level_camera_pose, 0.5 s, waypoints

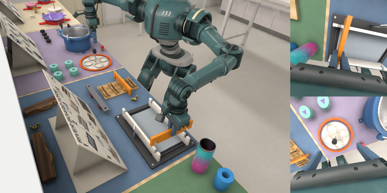R -292 563 1213, 0 100 0, -36 0 93, 110. L 135 620 529, 1 100 1, -50 0 86, 9. Base. Camera 733, 3 65 76, 100 -5 0
R427641553500600500464500593110 L534655382501600501450500586009 B500500500

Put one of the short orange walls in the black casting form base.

L535658380501600500446500584000
